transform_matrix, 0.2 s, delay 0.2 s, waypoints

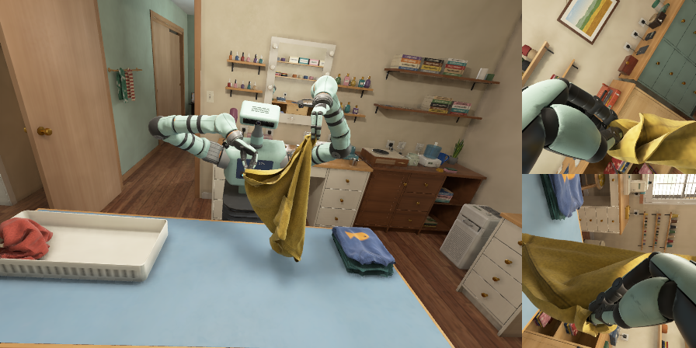R 495 -57 1178, 68 1 -74, 7 99 7, 0, tips 13 34 106, 20 40 105, 6 41 107. L 571 137 1342, 36 0 -93, -88 34 -34, 0, tips 15 -42 100, 19 -50 106, 4 -41 103. Base. Camera 1271 -110 1514, -91 12 -41, 8 99 11
right matrix: -0.734 0.069 0.676 0.495 0.102 0.995 0.008 -0.057 -0.672 0.075 -0.737 1.178; gripper: 0.000; thumb: 0.013 0.034 0.106; index: 0.020 0.040 0.105; middle: 0.006 0.041 0.107
left matrix: -0.319 -0.876 0.362 0.571 -0.940 0.341 -0.001 0.137 -0.123 -0.340 -0.932 1.342; gripper: 0.000; thumb: 0.015 -0.042 0.100; index: 0.019 -0.050 0.106; middle: 0.004 -0.041 0.103
base: 0.000 0.000 0.000

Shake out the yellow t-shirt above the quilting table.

right matrix: -0.752 0.089 0.653 0.489 0.120 0.993 0.003 -0.085 -0.648 0.081 -0.757 1.208; thumb: 0.015 0.058 0.096; index: 0.016 0.029 0.100; middle: 0.004 0.032 0.102
left matrix: -0.274 -0.904 0.327 0.549 -0.956 0.292 0.006 0.143 -0.101 -0.311 -0.945 1.338; thumb: 0.018 -0.068 0.082; index: 0.016 -0.021 0.090; middle: 0.004 -0.034 0.098
base: 0.001 0.000 0.000
